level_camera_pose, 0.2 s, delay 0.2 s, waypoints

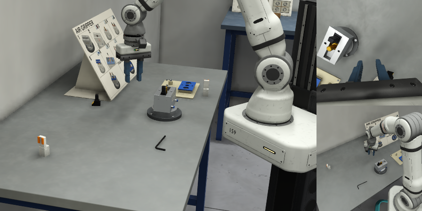R -65 545 1592, 1 100 0, -90 1 -44, 32. Base. Camera 681, 1 37 93, 100 -4 0
R484636648501600500410501456032 B500500500

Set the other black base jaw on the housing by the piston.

R465641657501600500457500410032 B499500500
